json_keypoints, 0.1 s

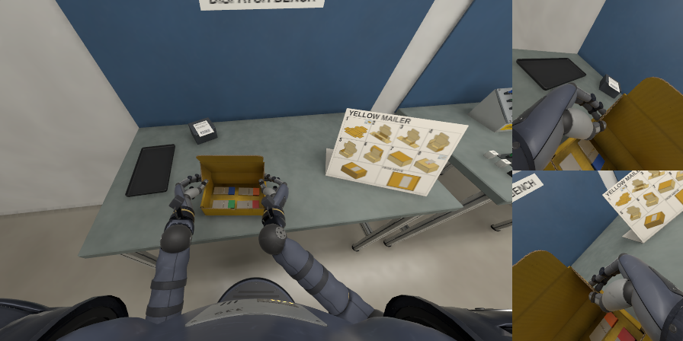R 474 -31 154, 81 50 -32, 53 -85 1, 6, tips 14 35 125, 24 57 127, 7 55 126, -10 43 56, -22 42 51. L 472 190 153, 81 -50 -32, -53 -85 -1, 7, tips 14 -36 125, 25 -59 126, 7 -57 127, -10 -43 56, -22 -41 50. Base. Head 0 52. Camera 124 0 648, 62 0 -78, 0 -100 0
{"right": {"points": [377.5, -91.6, 192.1, 467.4, -20.6, 153.9, 481.0, -42.3, 154.1], "thumb": [13.8, 35.3, 124.5], "index": [24.5, 56.6, 127.4], "middle": [7.5, 55.1, 126.2], "ring": [-10.1, 43.0, 55.7], "little": [-21.8, 41.6, 51.0]}, "left": {"points": [375.7, 249.1, 191.9, 465.5, 178.3, 153.0, 479.5, 200.9, 153.2], "thumb": [13.9, -36.5, 124.9], "index": [24.9, -58.9, 126.4], "middle": [7.1, -57.2, 127.4], "ring": [-10.2, -43.2, 55.7], "little": [-22.2, -41.5, 50.5]}, "base": [0.0, 0.0, 0.000], "head": [-0.001, 0.899]}

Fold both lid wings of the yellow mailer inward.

{"right": {"points": [367.0, -91.2, 171.5, 455.4, -22.0, 127.9, 466.3, -38.8, 128.0], "thumb": [15.5, 45.9, 121.4], "index": [21.6, 42.9, 122.5], "middle": [5.8, 48.3, 123.5], "ring": [-10.4, 42.4, 55.8], "little": [-21.4, 41.6, 51.0]}, "left": {"points": [366.2, 249.9, 172.5, 454.8, 181.0, 128.9, 465.6, 197.9, 128.9], "thumb": [15.1, -46.6, 121.9], "index": [23.1, -51.1, 124.0], "middle": [5.9, -46.4, 122.5], "ring": [-10.4, -42.6, 56.0], "little": [-21.7, -41.5, 50.9]}, "base": [0.1, 0.0, 0.000]}
